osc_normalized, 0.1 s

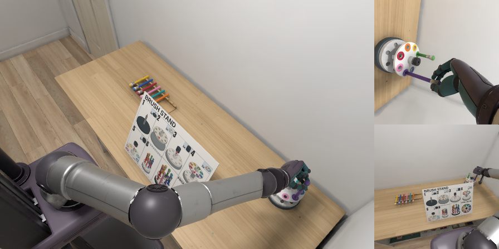R 664 -426 1021, 46 -67 -58, 81 59 -4, 11, tips 15 33 124, 24 58 125, 6 60 125, -10 43 56, -22 42 51. Base. Camera 114 -480 1836, 39 48 -79, 78 -63 0

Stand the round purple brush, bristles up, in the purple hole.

[0.001, 0.001, -0.015, 0.000, 0.000, 0.000, 1.00, 0.000, 0.000, 0.000, 0.000, 0.000, 0.000, 0.000, 0.000, 0.000, 0.000, 0.000, 0.000, 0.000, 0.000, 0.000, 0.000, 0.000, 0.000]
